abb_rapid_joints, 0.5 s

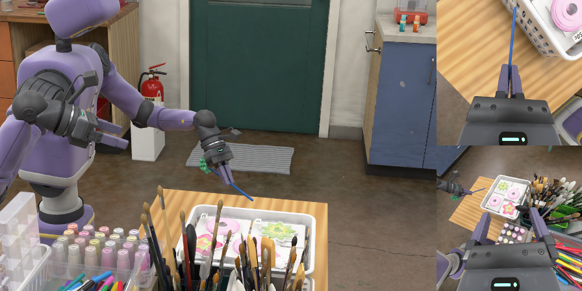R joints -14 51 75 133 -76 84 -8, 274 -300 405, 82 40 -42, 44 -90 0, 68. L joints 32 32 -30 96 -128 64 -18, 441 106 127, 45 -46 -77, -71 -70 0, 4. Torso joints 330. Camera 645 -1399 871, -14 91 -39, 99 16 2
T_ROB_R: MoveAbsJ [-14.3,51.5,74.9,133.0,-76.3,83.9,-8.4], vmax, fine, tool0;
T_ROB_R: g_MoveTo 68.0;
T_ROB_L: MoveAbsJ [31.6,32.4,-30.0,95.5,-127.9,63.5,-17.9], vmax, fine, tool0;
T_ROB_L: g_MoveTo 4.3;
Set_torso [329.8];

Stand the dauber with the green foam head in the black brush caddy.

T_ROB_R: MoveAbsJ [-15.9,51.2,78.2,134.0,-75.8,88.2,-6.2], vmax, fine, tool0;
T_ROB_R: g_MoveTo 60.0;
T_ROB_L: MoveAbsJ [34.0,30.9,-28.4,95.6,-125.6,67.1,-12.3], vmax, fine, tool0;
T_ROB_L: g_MoveTo 6.2;
